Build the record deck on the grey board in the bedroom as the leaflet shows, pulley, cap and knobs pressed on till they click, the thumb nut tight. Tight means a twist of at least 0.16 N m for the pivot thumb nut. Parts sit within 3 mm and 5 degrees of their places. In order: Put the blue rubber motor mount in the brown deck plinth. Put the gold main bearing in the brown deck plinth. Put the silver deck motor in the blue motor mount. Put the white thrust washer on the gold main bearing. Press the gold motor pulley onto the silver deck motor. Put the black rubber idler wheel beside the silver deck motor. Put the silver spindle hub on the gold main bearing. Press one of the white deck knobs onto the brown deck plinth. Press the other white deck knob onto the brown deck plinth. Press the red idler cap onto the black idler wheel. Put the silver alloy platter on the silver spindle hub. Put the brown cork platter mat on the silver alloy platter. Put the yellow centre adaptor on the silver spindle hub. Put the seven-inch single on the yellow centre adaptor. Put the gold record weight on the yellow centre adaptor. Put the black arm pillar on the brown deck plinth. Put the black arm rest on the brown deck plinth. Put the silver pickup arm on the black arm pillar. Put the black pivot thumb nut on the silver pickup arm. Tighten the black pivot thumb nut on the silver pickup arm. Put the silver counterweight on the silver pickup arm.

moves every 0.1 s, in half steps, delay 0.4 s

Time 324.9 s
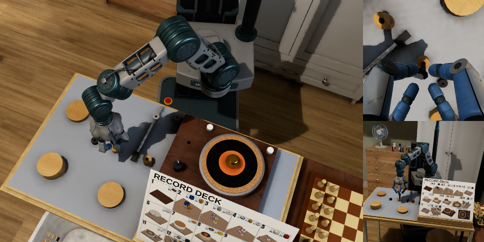C563 R443795384501600500405501531032t500475658i525500657m500526657r475500657e500697415

Rt500506500i496500501m500495500r504500501
hold
Rt500506500i495500500m500495500r504500500
Rt500506500i494500500m500495500r506500500
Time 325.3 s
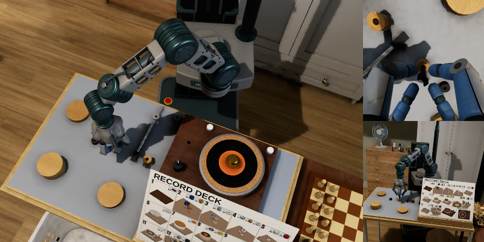C563 R443799384500600500405500532032t500475658i525500657m500526657r475500657e498699414

Rt500506500i494500500m500495500r506500500
Rt500506500i495500500m500495500
Rt500500499i494500500m500500499r506500500
Ri494500500m500500499r506500500
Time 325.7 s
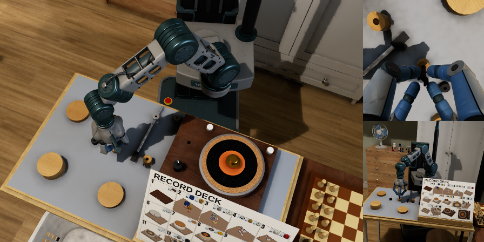C563 R443799384500600500405500532021t500481658i521500658m500521657r478500658e498699414

Ri494500500r506500500
Ri494500500r506500500
Rt500501500i498500499m500498499r502500499
Rt500505498i494500496m500493497r507500496
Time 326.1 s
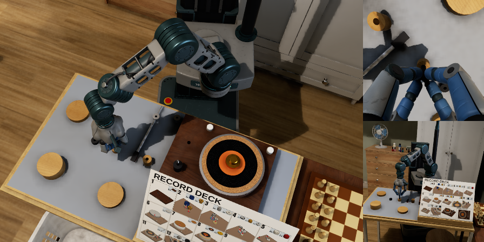C563 R443798384500600500405500532018t500483658i515500658m500520658r485500658e498699414

Rt500508497i489500493m500488495r511500493
Rt500508496i487500492m500487494r513500492
hold
hold
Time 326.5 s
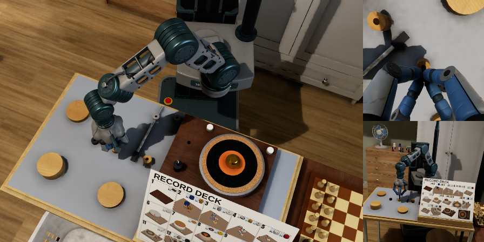C563 R443798384500600500405500532019t500483658i512500659m500520658r488500659e498699414

R498470500i489500494r511500494
R504442499
R532432501
R568444505500502500500
R594466507
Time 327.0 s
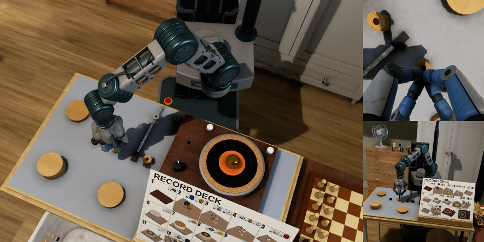C563 R443799384500600500405500532015t500484657i510500657m500518657r489500657e498699414

R608486507500504500500
R613496505
R613494505502504498500
R612490507502504498500
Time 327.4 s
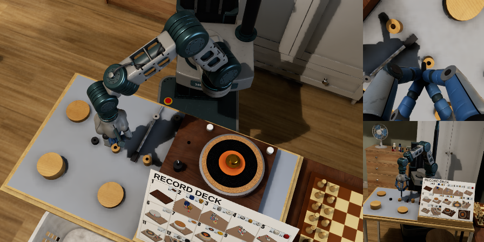C563 R447788384500600500405500532015t500484657i510500657m500518657r489500657e508693418

R612490507
R608492509500502498500t500507497i491499496m500491496r509499496
R600494505500504498500t500507496i490499495m500490495r510499495
R587498501t500507497i491499496m500491496r509499496
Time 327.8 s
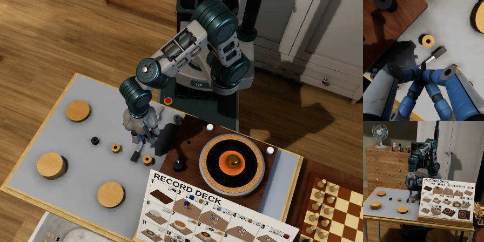C563 R473784386500600499406500535015t500484657i510500657m500518657r489500657e526688424

R575502499500502498500t500508496i490499494m500490495r510499494
R557512499i489499494m500489495r511499494
R539520498t500506497i493499496m500493497r507499496
R522520499i493499497r507499497
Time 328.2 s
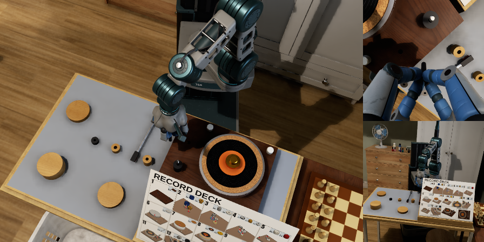C563 R493783387500600499407500537015t500484657i510500657m500518657r489500657e542686433

R512512500500500500500i493499497r507499497
Ri493499496r507499496
hold
R498500500
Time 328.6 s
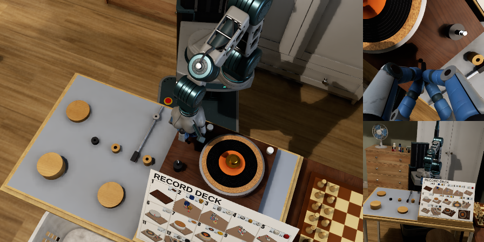C563 R509785387500600500408500538015t500484657i510500657m500518657r489500657e548686437

hold
hold
R500504500
R500508500i493499497r507499497
R500510500i493499497r507499497
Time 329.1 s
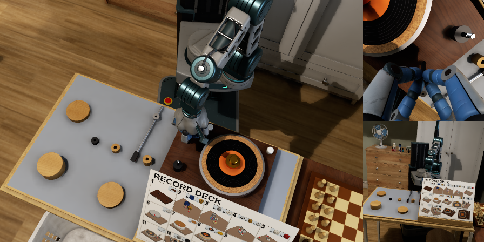C563 R510786387500600500408500538016t500484657i511500657m500518657r489500657e548686437

R498510498i493499497r507499497
R500510500i493499496r507499496
R500512500i493499496r507499496
R500512500i493499496r507499496
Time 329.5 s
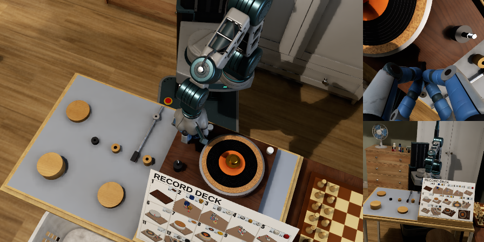C563 R510788387500600500408500538016t500484657i511500657m500518657r489500657e548686436

R500512500i493499496r507499496
R500510500i493499497r507499497
R500510500i493499497r507499497
R500510500i493499497r507499497
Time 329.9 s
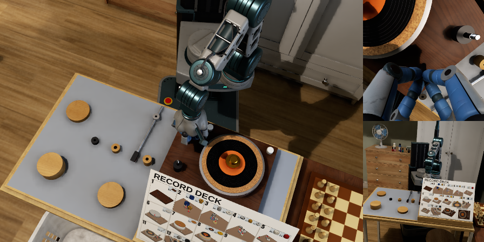C563 R510790387500600500408500538016t500484657i511500657m500518657r489500657e547686435

R500510500i493498496r507498496
R498510500i493498496r507498496
R498510500t500505497i495499497m500494497r505499497
Rt500502499i498500499m500498499r502500499
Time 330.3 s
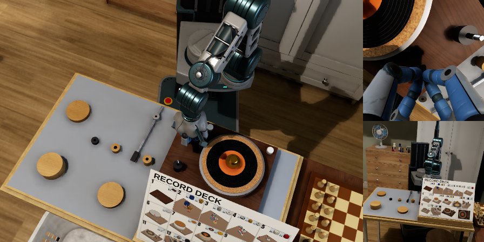C563 R510792387500600500408500538016t500484657i511500657m500518657r489500657e546686434

Rt500499500i501500500m500501500r499500500
Rt500497500i503500500m500503500r497500500
Rt500495500i505500500m500505500r495500500
Rt500491500i515500500m500509500r486500500
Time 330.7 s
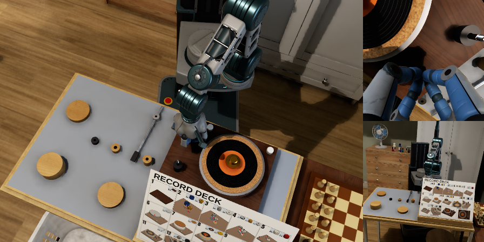C563 R510794387500600500408500538016t500484657i511500657m500518657r489500657e545686433

Rt500494500i513500500m500505500
Rt500497500i509500500m500501500r491500500
Ri503500500r497500500
hold
hold
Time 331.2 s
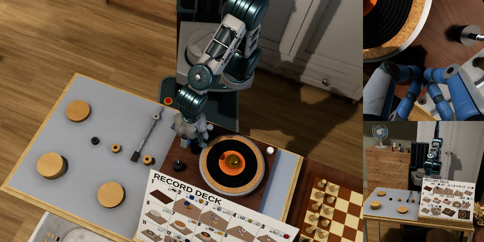C563 R510794387500600500408500538026t500478657i516500657m500523657r484500657e545686433

R500470502
R495446505500498500500m500501500
R479450521500484500500
R458474538502468500500
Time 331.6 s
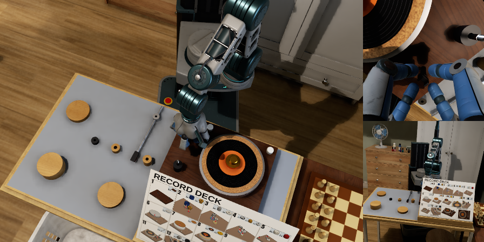C563 R510794387500600500408500538031t500475657i525500657m500525657r475500657e545686433

R443500552502458500500
R438516557500454500500
R438524559500452500500
R440524558502452500500
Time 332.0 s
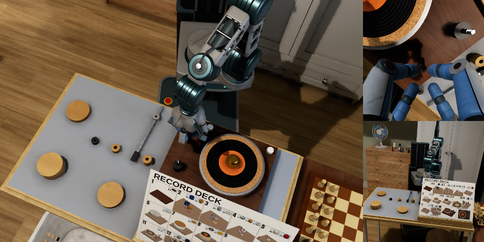C563 R507786390500600499405500531031t500475657i525500657m500525657r475500657e548686437

R442524560502452500500
R442526560502454500500
R450534551500464502500
R459542540500476502500
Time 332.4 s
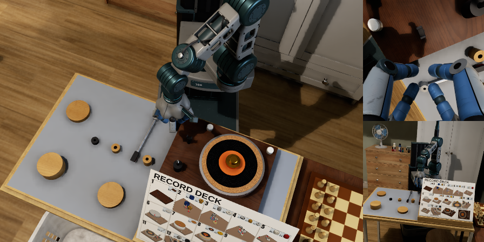C563 R494789402500600499400500497031t500475657i525500657m500525657r475500657e545685437

R472542526502488502500
R482536513502496500500e466510495
R491524507e480510499
R497512506e490504498
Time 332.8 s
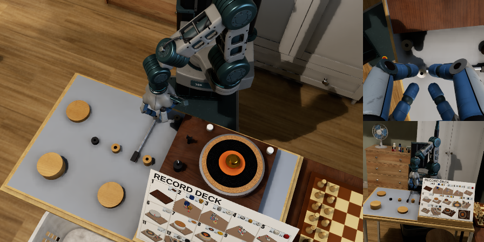C563 R484794412501600499404500471031t500475657i525500657m500525657r475500657e537686434

R496504501
hold
hold
hold
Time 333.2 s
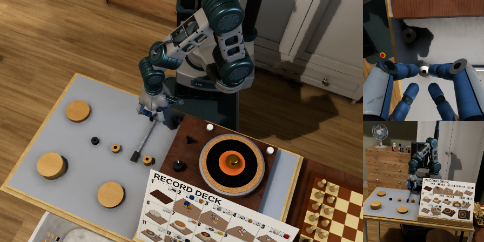C563 R480802417501600500406500465031t500475657i525500657m500525657r475500657e529687432

R500514500
R502528502
R500534502
R500532500
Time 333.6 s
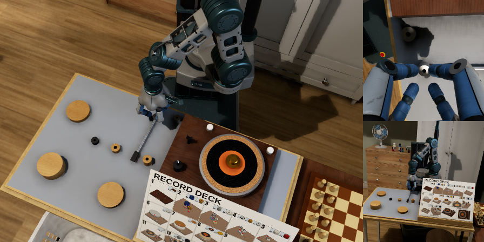C563 R479803417500600500406500465031t500475657i525500657m500525657r475500657e529687432

R500528498
R500524500
R500514500
hold
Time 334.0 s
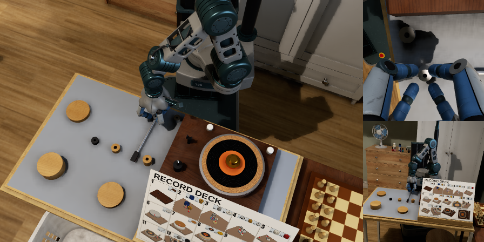C563 R479808417500600500406500465031t500475657i525500657m500525657r475500657e525688431

hold
Rt500504500i496500500m500495500r504500500
hold
Rt500504500i496500500
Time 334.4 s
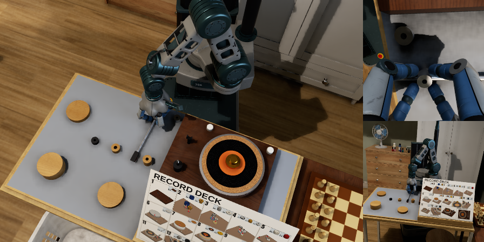C563 R479812417500600500406500465031t500475657i525500657m500525657r475500657e521690429

Rt500504500i499500500m500501500r504500500
Rt500504500i501500500m500501500r504500500
Rt500499500
Rt500503499i494500498m500493498r504500498
Rt500507496i486500494m500484493r512500494
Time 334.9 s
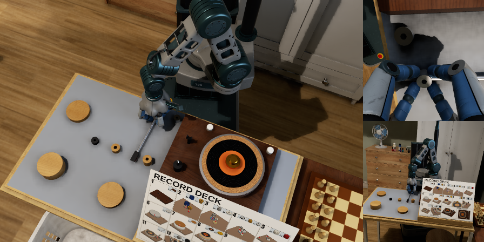C563 R479812417500600500406500465024t500480657i522500658m500523658r479500657e521690429

Rt500508496m500485494
Rt500508496i485500493m500485493r513500493
Rt500508496i484500492m500484492r514500493
Rt500509496m500483492
R500500500500498500500i483500492r514500493
hold
Rm500482491r515500492
R500496500t500510495i482500491m500481491
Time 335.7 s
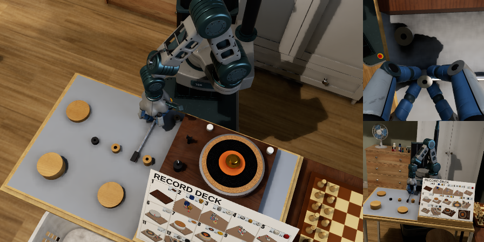C563 R479812417500600500406500465021t500482656i521500657m500521657r482500656e521690429

R500474500m500481490r516500491
R500450500i481500490
R502436498m500480489
R502430498t500511494i478500488m500478488r518500490
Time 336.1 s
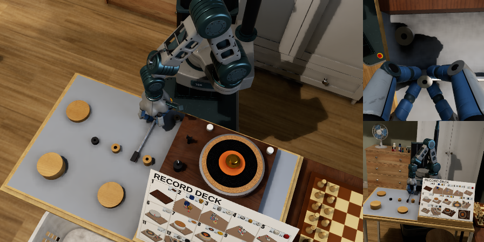C563 R479812417500600500407500465020t500482656i521500657m500521657r482500656e521690429

R498426498t500512494m500477488
R496426497
R499426492i477500488
R504430484500498500500
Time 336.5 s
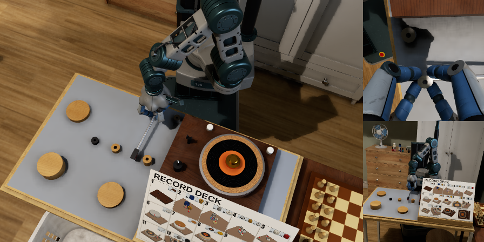C563 R480802416500600500407500465020t500482656i521500657m500521657r482500656e528687432

R507448479500484500500
R505468479500470500500
R503482480500458498500
R505490481500452498500
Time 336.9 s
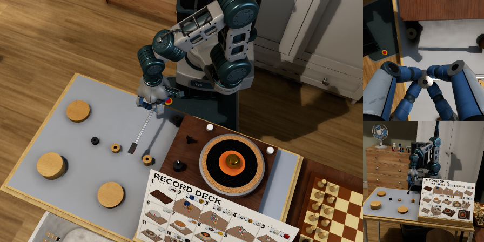C563 R479788416500600500406500465020t500483656i521500657m500521657r482500656e539686435

R507494481498452500500
R509494479498452500500
R509494479500452500500
R508496477500452500500t500511495m500476487
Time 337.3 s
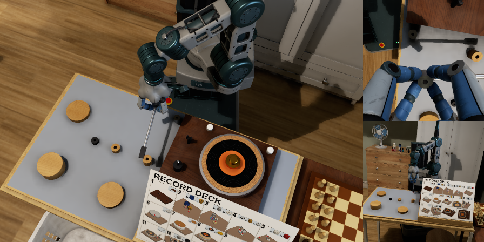C563 R481779412500600500415500447020t500483656i521500657m500521657r482500656e542685436

R508496477498454500500
R510496475498454500500
R512498474500452500500
R513498472500452500500
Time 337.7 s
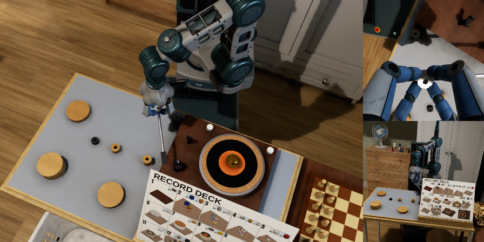C563 R483778407500600500443500418020t500483656i521500657m500521657r482500656e543685436

R513498472498452500500
R510498473498452500500i477501487r517501491
R510500475500452500500
R508502477500454500500
